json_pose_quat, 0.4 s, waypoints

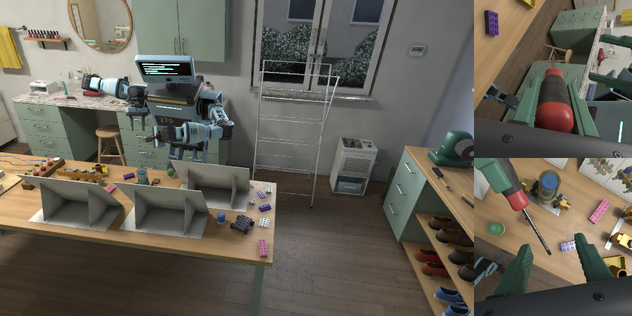R 408 -81 339, 40 13 -91, 69 -69 20, 51. L 452 19 307, -40 -78 -48, -50 -25 83, 29. Base. Camera 1727 797 1057, -84 -18 -52, -23 97 3
{"right": {"position": [0.408, -0.081, 0.339], "rotation": [0.020, 0.895, 0.391, 0.215], "gripper": 0.051}, "left": {"position": [0.452, 0.019, 0.307], "rotation": [0.510, 0.789, -0.340, -0.035], "gripper": 0.029}, "base": [0.000, 0.000, 0.000]}

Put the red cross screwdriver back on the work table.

{"right": {"position": [0.410, -0.016, 0.347], "rotation": [0.024, 0.842, 0.466, 0.270]}, "left": {"position": [0.453, 0.019, 0.306], "rotation": [0.512, 0.789, -0.338, -0.039], "gripper": 0.000}}
